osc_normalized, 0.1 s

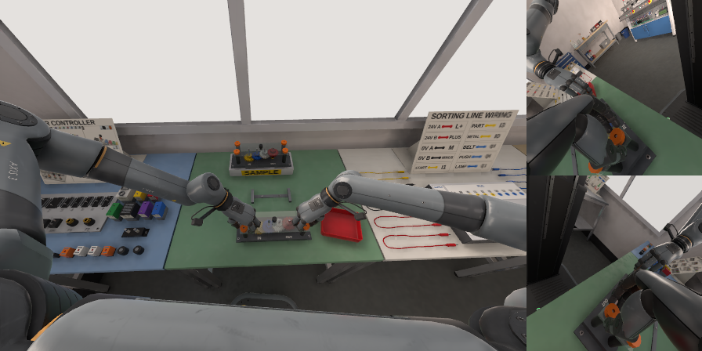R 389 -136 900, -1 -1 -100, -33 94 -1, 20, tips 16 28 123, 25 66 124, 6 64 124, -13 41 57. L 369 87 899, 1 1 -100, 16 99 1, 32, tips 17 -22 124, 26 -71 125, 6 -70 124, -13 -40 66. Base. Camera 126 4 1505, 62 4 -78, 6 -100 0

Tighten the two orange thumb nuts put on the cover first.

[0.000, 0.000, 0.000, -0.004, 0.006, -0.263, 0.89, 0.000, 0.000, 0.000, 0.000, 0.000, 0.000, 0.000, 0.000, 0.000, 0.000, 0.006, -0.002, 0.002, 0.002, 0.002, -0.003, -0.004, 0.260, 0.32, 0.000, 0.000, 0.000, 0.000, 0.000, 0.000, 0.000, 0.000, 0.000, 0.000, 0.000, 0.000, 0.000, 0.000, 0.000]
